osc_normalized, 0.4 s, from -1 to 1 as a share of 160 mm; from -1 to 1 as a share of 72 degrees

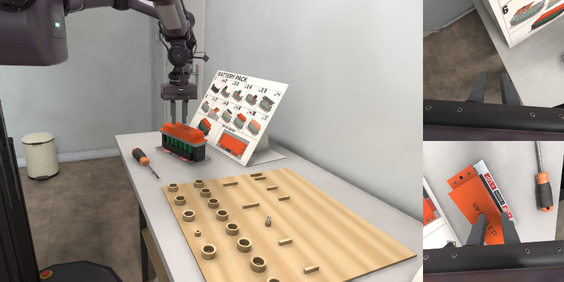R 464 11 131, 1 0 -100, -100 -10 -1, 24. L 540 339 171, 0 0 -100, -37 -93 0, 23. Base. Camera 326 -893 389, 26 91 -34, 97 -26 5

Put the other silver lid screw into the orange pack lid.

[0.201, -0.650, 0.002, 0.002, -0.002, -0.391, 0.56, -0.002, 0.003, 0.000, 0.000, 0.000, 0.000, 0.58, 0.000, 0.000, 0.000]
